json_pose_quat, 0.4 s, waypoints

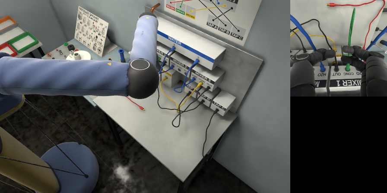R 823 -280 1050, 16 6 -99, -5 100 5, 15, tips 0 -20 159, 15 18 160, -15 17 160. Base. Camera 254 -969 1961, 35 49 -80, 76 -64 -6
{"arm": {"position": [0.823, -0.280, 1.050], "rotation": [0.079, -0.023, 0.996, 0.028], "gripper": 0.015, "thumb": [0.000, -0.020, 0.159], "index": [0.015, 0.018, 0.160], "middle": [-0.015, 0.017, 0.160]}, "base": [0.000, 0.000, 0.000]}

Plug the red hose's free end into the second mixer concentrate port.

{"arm": {"position": [0.804, -0.279, 1.051], "rotation": [0.073, -0.027, 0.997, 0.020], "thumb": [0.000, -0.019, 0.159], "index": [0.015, 0.019, 0.160]}}
